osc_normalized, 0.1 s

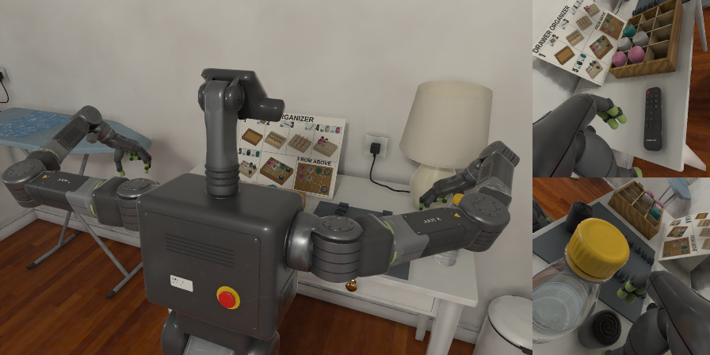R 546 -436 100, 0 0 -100, -2 100 0, 75, tips 15 2 125, 24 91 126, 6 92 126, -10 40 66, -21 39 60. L 377 545 167, 0 0 -100, -64 77 0, 61, tips 15 -9 125, 24 -85 126, 6 -85 126, -10 -40 66, -21 -39 60. Camera -473 -321 738, 80 35 -48, 38 -92 -4

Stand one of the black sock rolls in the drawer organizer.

[0.004, 0.001, -0.028, 0.000, 0.000, 0.000, -0.56, 0.000, 0.000, 0.000, 0.000, 0.000, 0.000, 0.000, 0.000, 0.000, 0.000, 0.000, 0.000, 0.000, 0.000, 0.000, 0.000, 0.000, 0.000, 0.000, 0.000, 0.000, -0.28, 0.000, 0.000, 0.000, 0.000, 0.000, 0.000, 0.000, 0.000, 0.000, 0.000, 0.000, 0.000, 0.000, 0.000, 0.000]
